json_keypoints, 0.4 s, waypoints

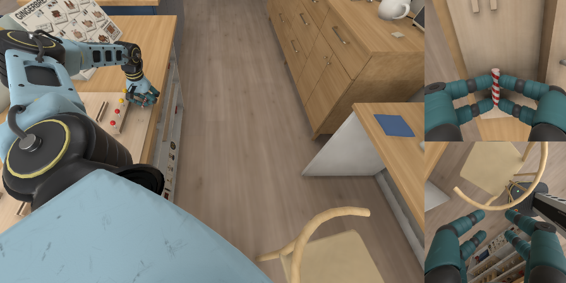R 399 -201 241, 0 0 -100, -100 0 0, 28, tips 19 -23 131, 19 22 131, -19 23 131, -19 -22 131. L 333 659 3, 0 1 -100, -60 80 0, 5, tips 19 11 109, 19 -10 108, -19 -10 108, -19 11 108. Base. Head 44 55. Camera 104 52 579, 41 40 -82, 70 -71 0
{"right": {"points": [399.1, -201.0, 360.7, 423.0, -200.9, 240.7, 374.6, -200.9, 240.8], "thumb": [18.7, -22.6, 131.4], "index": [18.6, 22.0, 131.0], "middle": [-18.6, 22.7, 131.0], "ring": [-18.6, -22.4, 131.2]}, "left": {"points": [333.1, 658.2, 123.3, 325.9, 668.8, 3.4, 340.7, 648.9, 3.3], "thumb": [18.6, 10.8, 108.9], "index": [18.6, -10.2, 108.4], "middle": [-18.6, -9.5, 108.4], "ring": [-18.6, 11.3, 108.1]}, "base": [0.0, 0.0, 0.000], "head": [0.776, 0.961]}

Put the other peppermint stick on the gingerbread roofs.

{"right": {"points": [398.6, -201.5, 360.9, 422.5, -201.1, 240.9, 374.5, -201.1, 240.9], "index": [18.6, 22.3, 131.1], "middle": [-18.6, 22.1, 131.5], "ring": [-18.6, -22.7, 131.2]}, "left": {"points": [338.7, 651.8, 121.2, 332.5, 661.2, 1.2, 345.5, 643.7, 1.1], "thumb": [18.6, 9.7, 107.8], "index": [18.6, -8.7, 108.0], "middle": [-18.6, -7.2, 107.1], "ring": [-18.6, 9.8, 107.6]}, "base": [0.8, 0.1, 0.001], "head": [0.774, 0.961]}
